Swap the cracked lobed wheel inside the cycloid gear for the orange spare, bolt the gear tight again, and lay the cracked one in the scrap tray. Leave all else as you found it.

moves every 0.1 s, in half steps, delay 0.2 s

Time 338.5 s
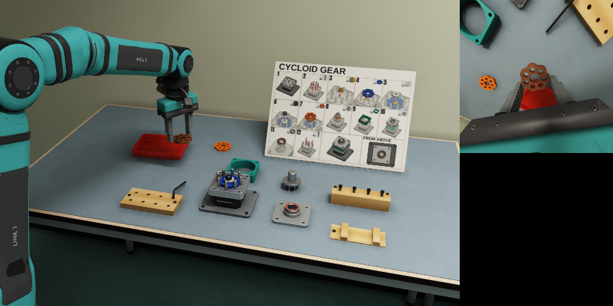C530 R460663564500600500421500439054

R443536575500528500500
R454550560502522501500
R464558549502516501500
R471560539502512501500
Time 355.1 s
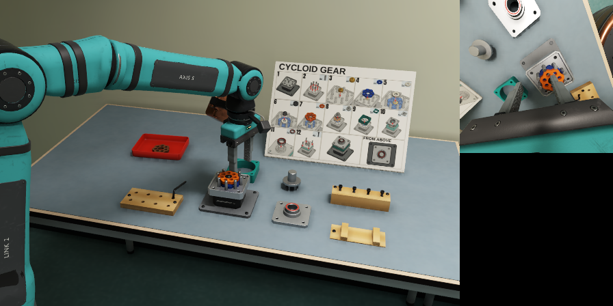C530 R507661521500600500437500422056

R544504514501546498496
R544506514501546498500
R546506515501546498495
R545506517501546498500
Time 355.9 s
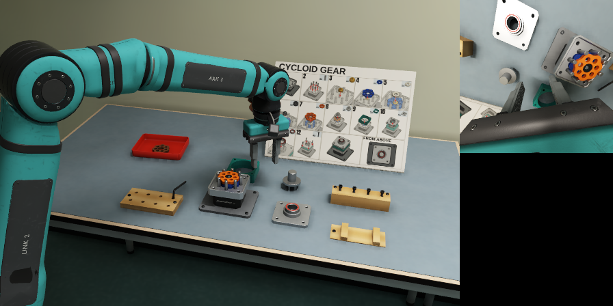C530 R523664526500600500406500467051

R543506516501546498500
R543506516501546498500
R544506514500546500496
R544520514500540500500
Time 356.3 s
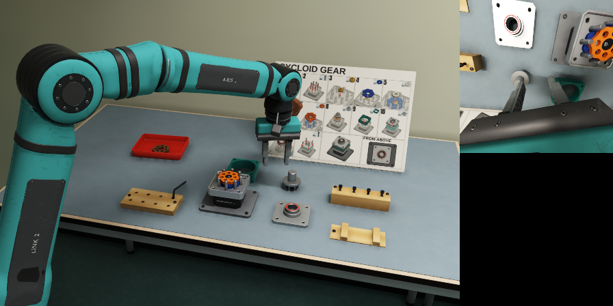C530 R531666529500600500400500494047

R542532513500532500500
R534542511499522497500
R525542507499514497495
R513538501501508498500
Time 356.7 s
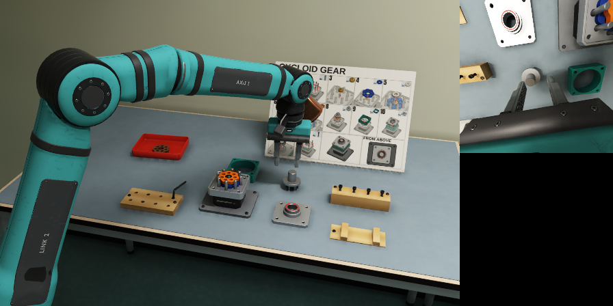C530 R538669532499600500402499519043

R503534497
R499526497
R496520498500500500500
hold
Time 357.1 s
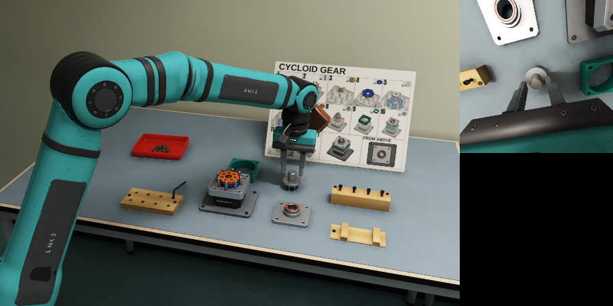C530 R542676533500600500403500525038

R498504499500500500503
hold
R498498499500500500495
hold
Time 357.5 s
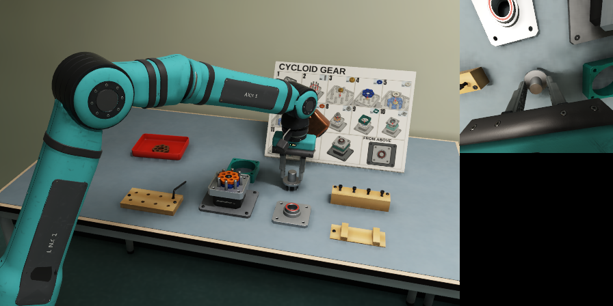C530 R542679533500600500403500525041

hold
hold
hold
R499496497500500500495
hold
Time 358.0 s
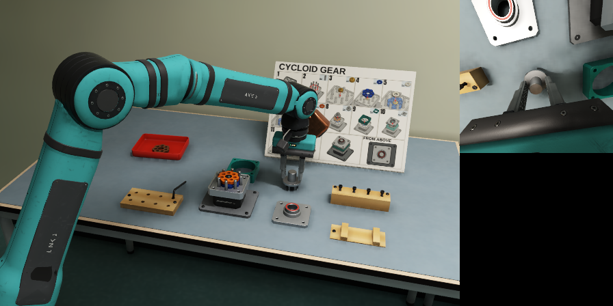C530 R542679533500600500403500525036

R499494497500500500478
hold
hold
hold
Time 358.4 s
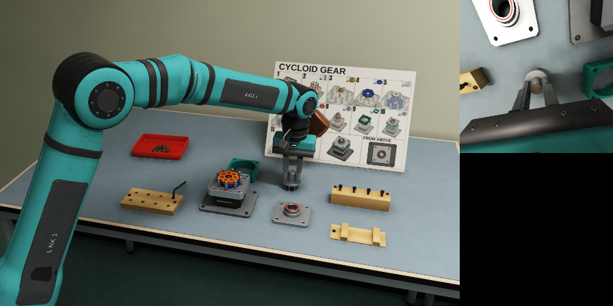C530 R542679533500600500403500525023

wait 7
R498494499
hold
hold
R498486499
R499476497
R499462497
R497450497
R489432495
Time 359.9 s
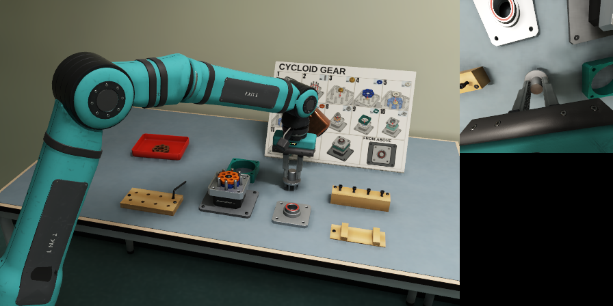C530 R542678533500600500403500525023

R478416490
R469406486
R460408482
R443432476
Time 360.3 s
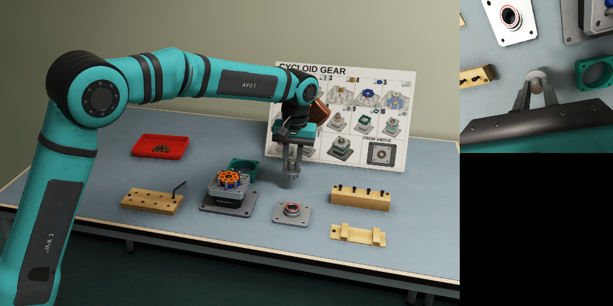C530 R541668532500600500403500525023

R426458470
R414478467
R410484465
R410486465
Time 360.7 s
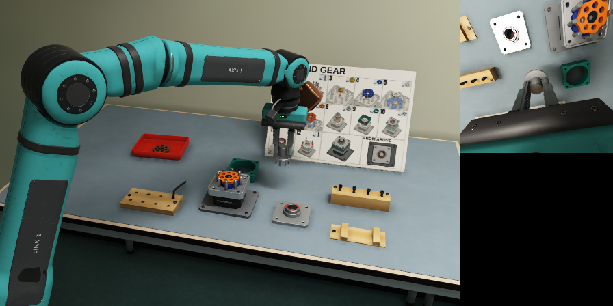C530 R532656529500600500403500525023

R410486465
R412486466
R415486465
R424492469
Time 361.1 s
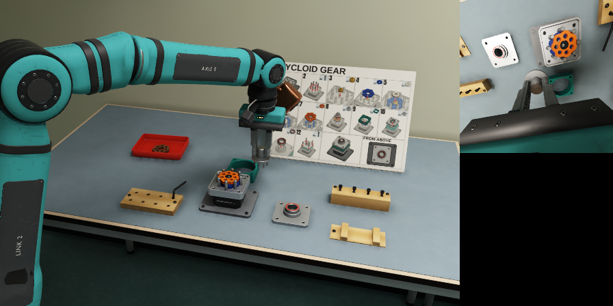C530 R517655523500600500403500525023

R437498473
R450502479
R459506483
R468506488
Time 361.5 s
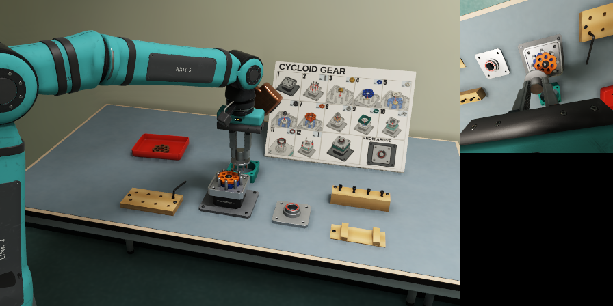C530 R504654518500600500403500525023

R476508489
R487508494
R493504497
R496502498
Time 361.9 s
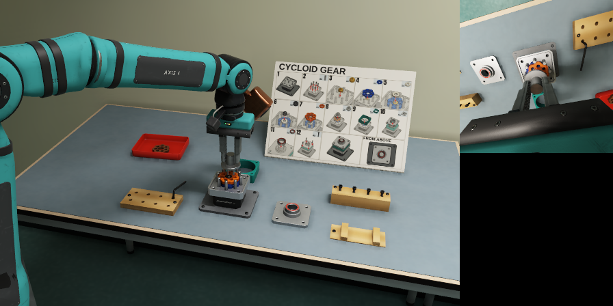C530 R499656516500600500403500525023

hold
hold
hold
hold
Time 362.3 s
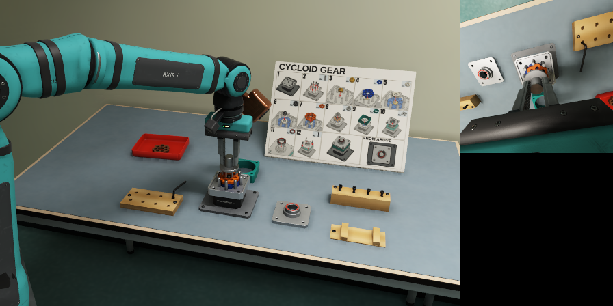C530 R498657515500600500403500525023

hold
hold
R499498497
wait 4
R498498499
hold
R497500501
R498502499
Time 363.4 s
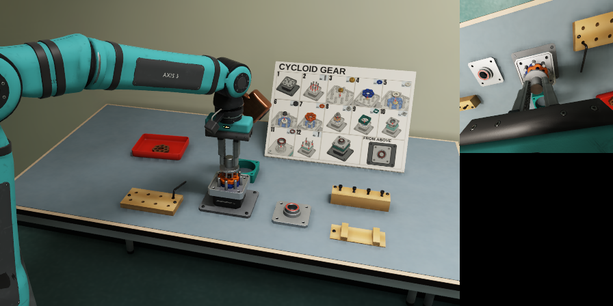C530 R498657515500600500403500525023

R498502499
R498504499
R496502498
R496504498
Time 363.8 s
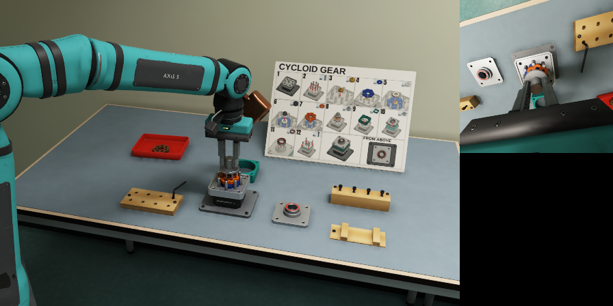C530 R498658515500600500403500525023

R498502499
R499502497
hold
hold
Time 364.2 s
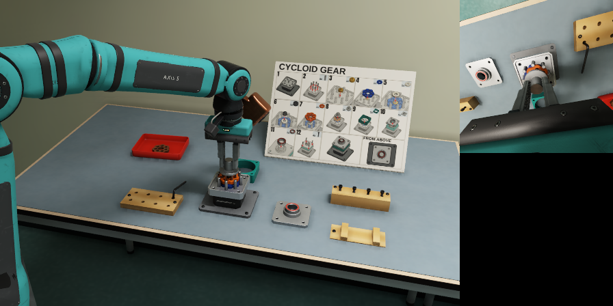C530 R498659515500600500403500525023

R498498499
hold
hold
hold
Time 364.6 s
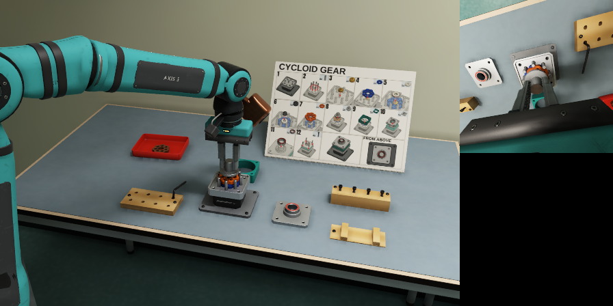C530 R498660515500600500403500525023

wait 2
R498498499
R498502499
R498504499
R496504498
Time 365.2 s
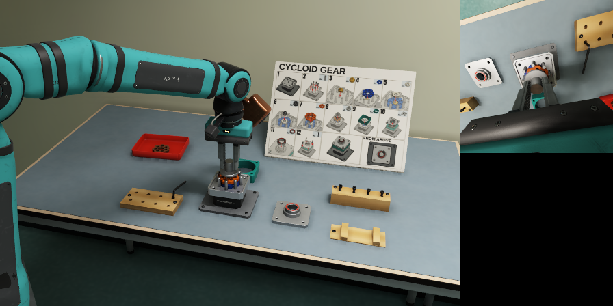C530 R498660515500600500403500525023

R496504498
R496504498
hold
R499500497
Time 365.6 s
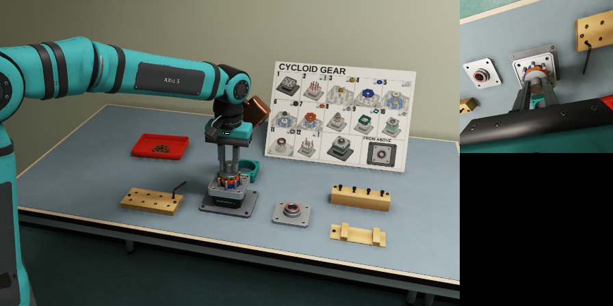C530 R498662516500600500403500525023

hold
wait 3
R496498498
R496500498
R498502499
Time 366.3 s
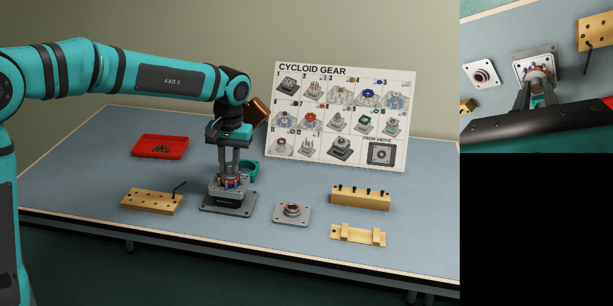C530 R498662515500600500403500525023

R498502499
R500504500
R498502499
R498502499
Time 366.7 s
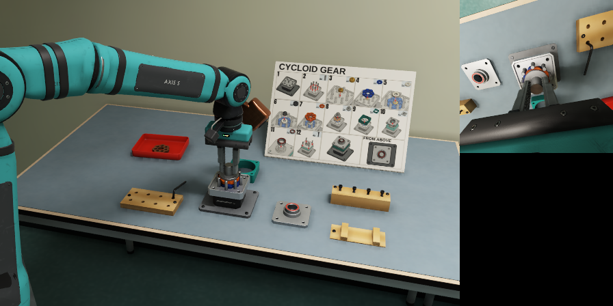C530 R498663515500600500403500525023

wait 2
R498498499
R498496499501500498515
R498496499501500498513
hold
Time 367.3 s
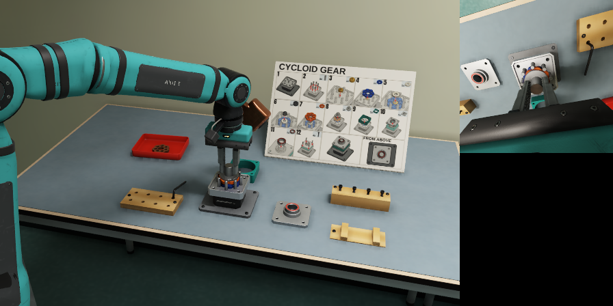C530 R498663515500600500403500525023

R499496497500500500500
hold
hold
hold
